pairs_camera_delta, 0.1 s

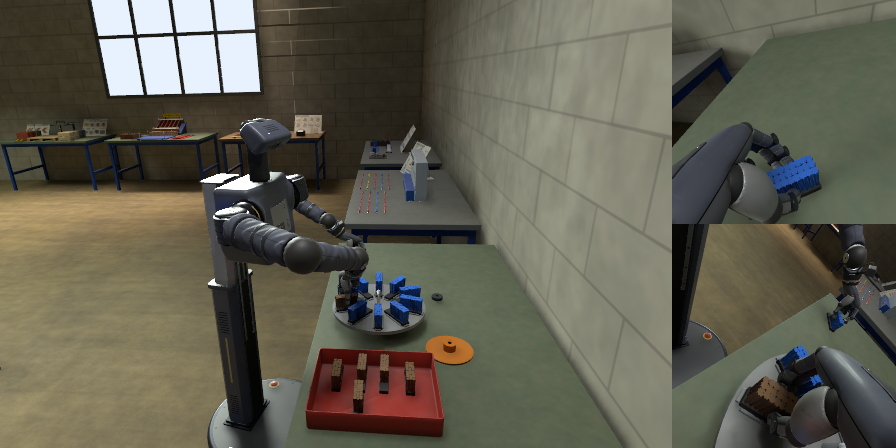R 36 260 1486, 3 94 33, -21 -32 93, 22, tips 15 28 125, 24 64 126, 6 66 125, -10 40 66, -21 39 60. L 100 158 1959, 19 98 0, -89 17 -42, 24, tips 15 -27 124, 24 -67 125, 7 -65 125, -10 -40 66, -21 -39 60. Base. Camera 1645, -3 -94 -33

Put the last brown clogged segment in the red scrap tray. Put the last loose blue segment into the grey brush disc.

R: position x=+0 y=+0 z=+0 grip=-17 thumb thumb_x=+0 thumb_y=+1 thumb_z=+0 index index_x=+0 index_y=-4 index_z=+0 middle middle_x=+0 middle_y=-3 middle_z=+0 ring ring_x=+0 ring_y=+0 ring_z=-1 little little_x=+0 little_y=+0 little_z=+0 | L: position x=+0 y=+0 z=+0 grip=-10 thumb thumb_x=+0 thumb_y=-3 thumb_z=+0 index index_x=+0 index_y=+6 index_z=+0 middle middle_x=+0 middle_y=+2 middle_z=+0 ring ring_x=+0 ring_y=+0 ring_z=+0 little little_x=+0 little_y=+0 little_z=+0 | base forward=+0 left=+0 turn_left=+0.0
